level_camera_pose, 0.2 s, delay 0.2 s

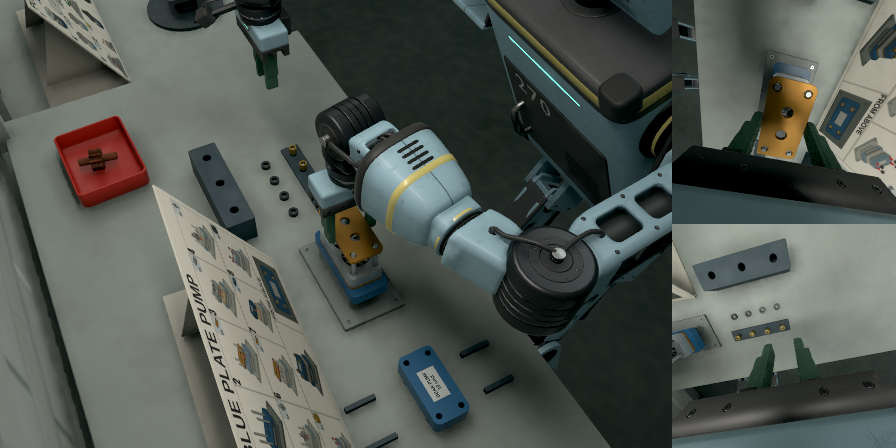R -126 789 931, 0 100 0, -45 0 90, 28. L 12 849 654, 0 100 0, -89 0 -45, 58. Base. Camera 992, -1 79 61, 100 1 0
R469697483500600500455500590028 L503712414500600500411500455058 B500500500

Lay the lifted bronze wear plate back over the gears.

L503719414500600500411500455048
